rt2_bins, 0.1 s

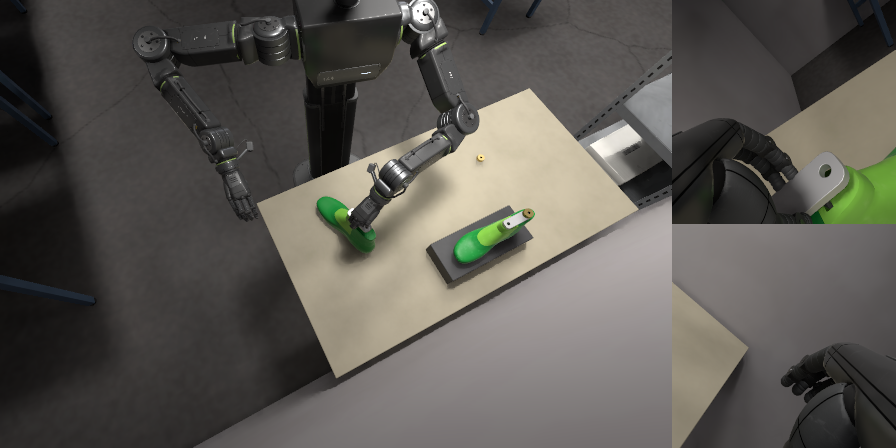R 442 -365 231, 33 7 -94, 92 19 34, 73, tips 12 -4 105, 17 81 106, 3 82 105, -11 82 102, -23 82 89. L 524 -51 163, 2 -1 -100, -48 88 -1, 25, tips 12 -20 104, 20 -57 105, 5 -57 105, -9 -36 47, -18 -35 43. Base. Camera 875 -235 1099, -35 11 -93, 22 97 3

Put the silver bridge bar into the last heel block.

0 128 128 128 128 128 128 25 128 128 128 128 128 128 128 128 128 128 128 128 128 128 128 128 128 127 128 128 128 223 128 128 128 128 128 128 128 128 128 128 128 128 128 128 128 128 128 128
